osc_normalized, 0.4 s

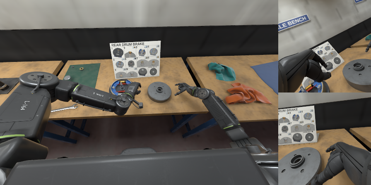R 539 -306 81, 19 68 -71, 96 -28 -2, 61, tips 13 -11 103, 13 89 104, 5 37 63, -8 33 56, -18 33 50. L 482 -27 181, 46 -39 -80, -83 13 -54, 8, tips 12 -25 105, 13 -54 106, 5 -36 62, -8 -34 56, -18 -33 50. Base. Head -3 54. Camera 126 -5 643, 58 -3 -81, -5 -100 0

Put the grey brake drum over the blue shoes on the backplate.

[0.033, 0.039, -0.161, 0.000, -0.012, 0.028, -0.51, 0.000, 0.000, 0.000, 0.000, 0.000, 0.000, 0.000, 0.000, 0.000, 0.000, 0.000, 0.000, 0.000, 0.000, 0.000, 0.115, -0.099, -0.214, -0.174, 0.197, 0.093, 0.34, 0.000, 0.091, 0.000, 0.001, -0.093, 0.000, 0.000, 0.000, 0.000, 0.000, 0.000, 0.000, 0.000, 0.000, 0.000, 0.000, 0.000, 0.000, 0.000, 0.000]
